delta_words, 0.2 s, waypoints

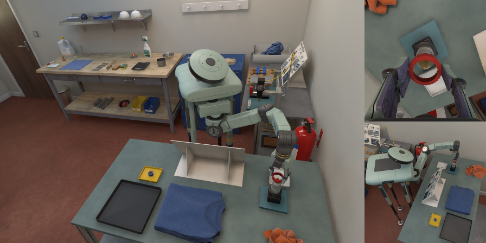R 377 937 754, 0 100 0, -69 0 72, 54. Base. Camera 1977, -6 59 80, 99 11 0

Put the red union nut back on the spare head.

R right 1 down 31 tipaway 0 close 13 B500500500
